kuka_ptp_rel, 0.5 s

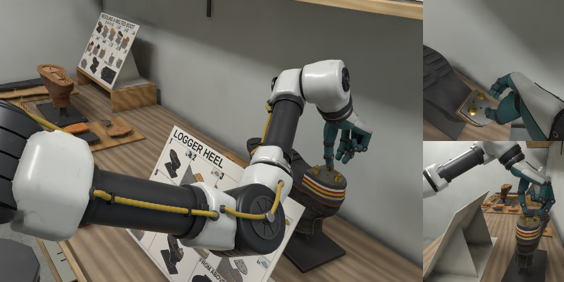R joints 38 48 76 21 -86 30, 501 -630 262, -1 -1 -100, 69 -72 0, 27, tips 15 25 125, 24 68 125, 6 68 125, -10 40 66, -21 39 59. Torso joints 405. Base. Camera -270 -427 658, 89 9 -44, 12 -99 4

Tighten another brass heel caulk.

PTP_REL {A1 4.18, A2 9.01, A3 -11.36, A4 37.20, A5 1.65, A6 -53.08}
